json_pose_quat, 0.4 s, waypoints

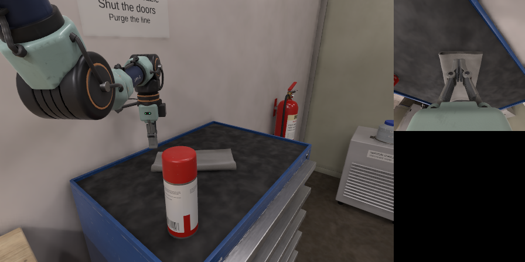R 388 254 74, 0 0 -100, 72 69 0, 0. Base. Camera 13 -264 354, 70 62 -36, 66 -75 -2
{"arm": {"position": [0.388, 0.254, 0.074], "rotation": [0.000, -0.391, -0.921, 0.001], "gripper": 0.000}, "base": [0.000, 0.000, 0.000]}

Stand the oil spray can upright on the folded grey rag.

{"arm": {"position": [0.387, 0.254, 0.074], "gripper": 0.005}, "base": [-0.085, 0.000, 0.000]}
